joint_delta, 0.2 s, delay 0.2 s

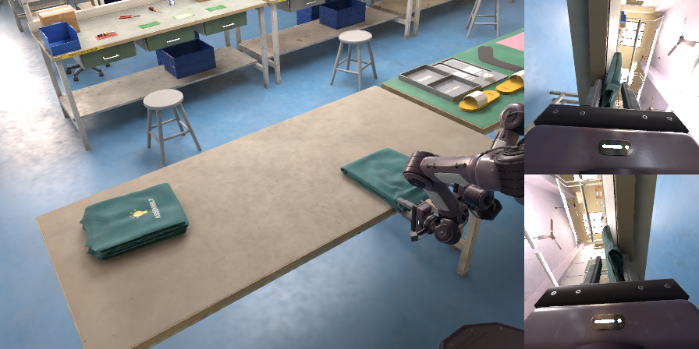R joints 66 3 -143 81 -69 -105 124, 503 -105 15, 100 0 -7, -7 0 -100, 36. L joints 66 3 -143 80 -73 -105 128, 504 108 14, 100 -1 -8, 8 0 100, 36. Torso joints 759. Base. Camera -386 1187 1147, 71 -41 -58, -54 -84 -8

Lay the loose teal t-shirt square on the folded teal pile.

R505488487489501516509492 L512485475496537521485489 B500500500
